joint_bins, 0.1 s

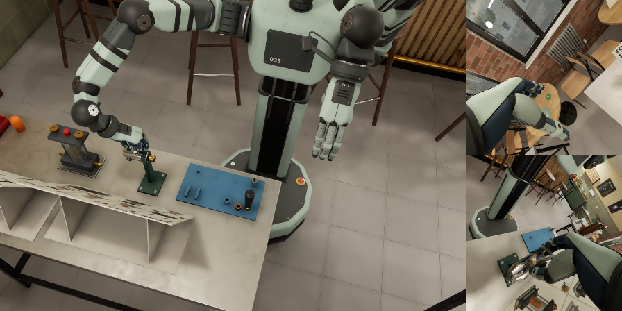R joints 123 36 -11 69 -46 -74 -105, 462 -376 187, 0 0 -100, -37 93 0, 28, tips 13 19 104, 21 59 105, 5 60 105, -8 34 51. L joints 157 5 44 65 62 -45 -31, 551 112 552, 0 0 -100, -100 0 0, 81, tips 13 10 103, 18 -89 104, 3 -89 105, -11 -90 102. Torso joints 833. Base. Camera 1042 43 1126, -56 -12 -82, -27 96 4

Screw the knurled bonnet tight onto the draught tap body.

142 130 119 148 138 156 146 42 128 128 128 128 128 128 128 128 128 128 128 128 128 128 128 128 128 128 128 255 128 128 128 128 128 128 128 128 128 128 128 128 128 128 128 128
